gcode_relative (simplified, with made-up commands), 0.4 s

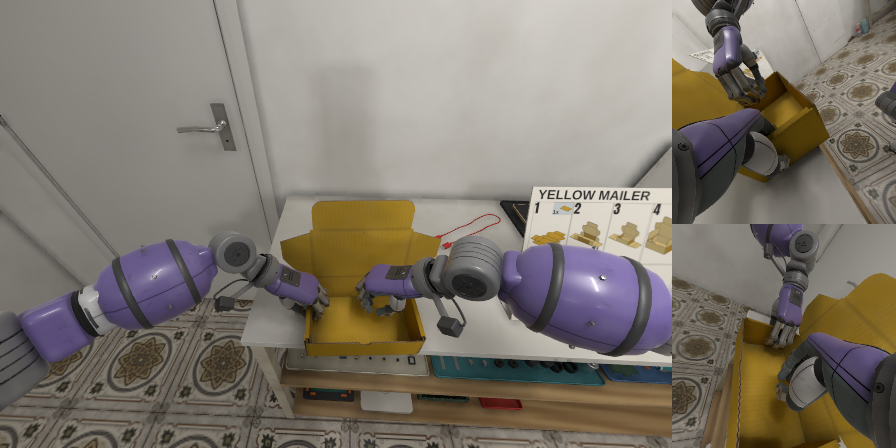R 446 -56 843, 2 5 -100, 43 90 5, 8, tips 16 41 120, 20 62 124, 4 67 124, -12 70 122. L 454 97 792, 2 -4 -100, -6 100 -4, 3, tips 15 -50 121, 20 -69 124, 4 -69 123, -13 -69 121. Base. Camera 172 7 1314, 75 6 -66, 8 -100 0

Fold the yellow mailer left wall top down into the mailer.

T1 G91 G1 X-25.5 Y35.5 Z27.5 A7.0 B-6.1 C-16.5 S30.8
T2 G91 G1 X1.0 Y0.2 Z-2.1 A0.0 B0.0 C0.0 S0.0
T2 M100 (thumb) -0.8 -1.1 0.0
T2 M100 (middle) -0.1 0.9 -0.5
T2 M100 (ring) 0.4 1.8 -0.3
